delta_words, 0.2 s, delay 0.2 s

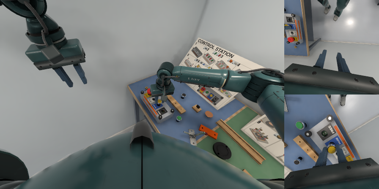R 99 478 352, 0 100 0, -99 1 -16, 28. L -216 237 256, 0 100 0, -94 0 -34, 33. Base. Head 0 50. Camera 1431, 0 77 64, 100 0 0

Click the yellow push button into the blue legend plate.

R left 1 down 10 near 1 tipaway 0 close 27 L right 0 B500500500 E499500
